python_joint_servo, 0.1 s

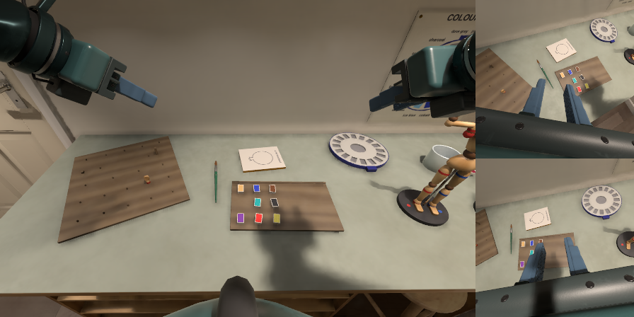R joints 99 69 -63 134 78 -90 58, 427 -244 391, 70 6 -71, 9 -100 0, 31. L joints 80 56 -45 125 82 -85 30, 451 162 392, 58 -41 -70, -58 -82 0, 30. Torso joints 413. Base. Head 0 41. Camera 113 0 548, 75 0 -66, 0 -100 0
right.servo_j([1.722, 1.197, -1.097, 2.332, 1.357, -1.578, 1.014])
right.gripper.move(0.031)
left.servo_j([1.393, 0.970, -0.778, 2.176, 1.440, -1.486, 0.529])
left.gripper.move(0.030)
torso.move(0.413)
base.move(0.000, 0.000, 0.000)
head.move(-0.002, 0.720)

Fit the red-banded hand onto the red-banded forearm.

right.servo_j([1.721, 1.199, -1.097, 2.332, 1.358, -1.576, 1.013])
left.servo_j([1.395, 0.968, -0.779, 2.176, 1.439, -1.487, 0.530])
base.move(0.002, 0.028, 0.004)
